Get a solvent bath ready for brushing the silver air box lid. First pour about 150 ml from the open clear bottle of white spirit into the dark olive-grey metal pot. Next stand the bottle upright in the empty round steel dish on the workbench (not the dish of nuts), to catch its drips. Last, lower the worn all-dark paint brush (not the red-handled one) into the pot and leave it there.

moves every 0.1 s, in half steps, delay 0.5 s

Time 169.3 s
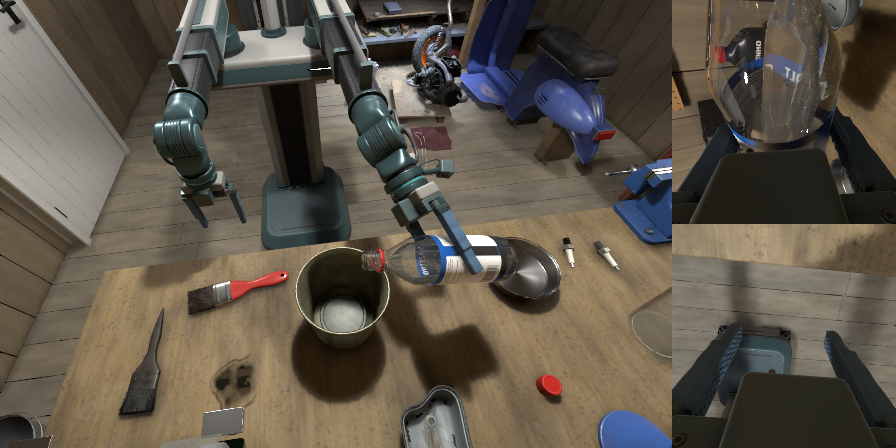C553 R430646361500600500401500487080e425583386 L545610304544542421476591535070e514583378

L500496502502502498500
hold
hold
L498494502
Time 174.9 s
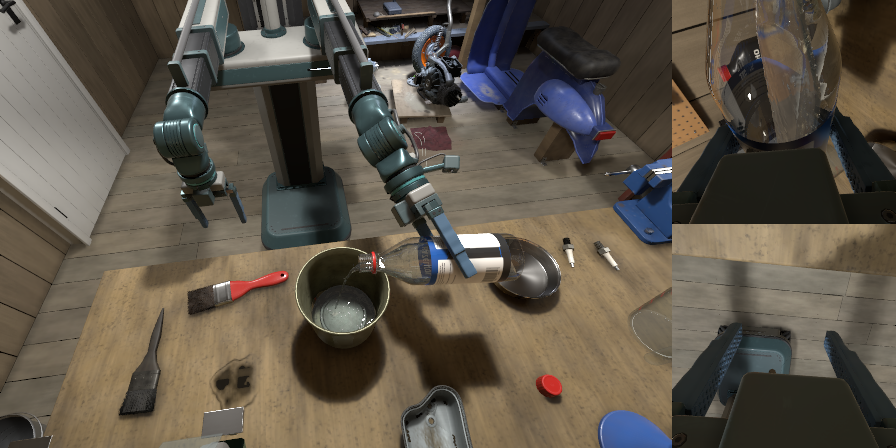C553 R430646361500600500401500487080e425583386 L545610304544542421496589545070e514583378

hold
hold
hold
hold
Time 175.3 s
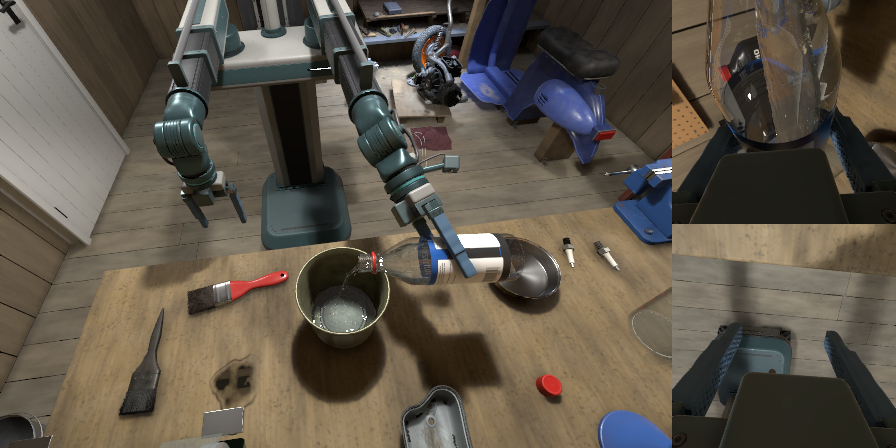C553 R430646361500600500401500487080e425583386 L545610304544542421496589545070e514583378

hold
L501496504496494509500
L501496504490490520500
L498496502484486525500
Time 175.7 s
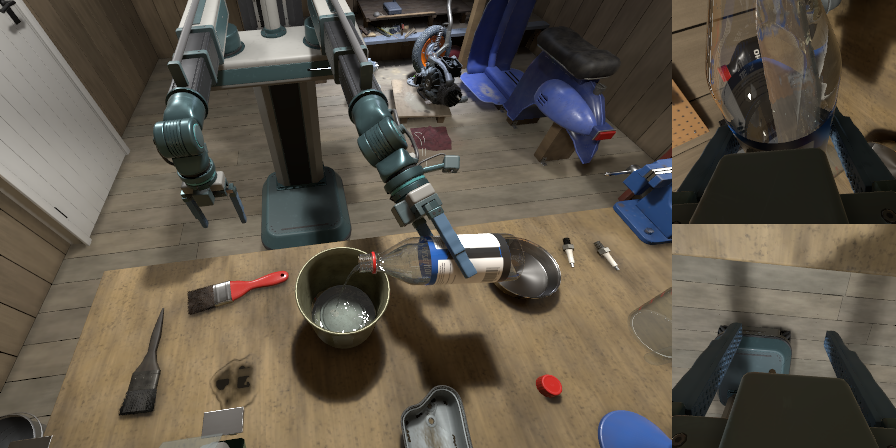C553 R430646361500600500401500487080e425583386 L545610304544542421496589545070e514583378

L498496502483484528500
L498496502483484530500
L501496504483484530500
L501494504483484530500
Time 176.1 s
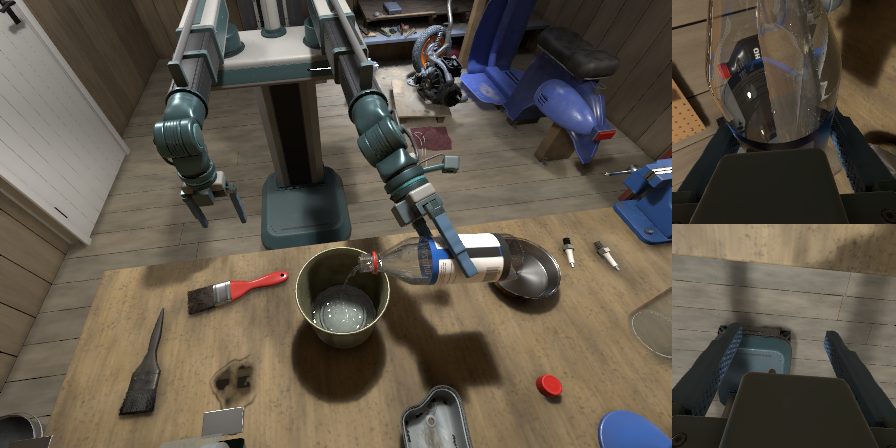C553 R430646361500600500401500487080e425583386 L545610304544542421489590542070e514583378

L498494502483484528500
L500494502483484528500
L503496504483484528500
L514496508483484530500
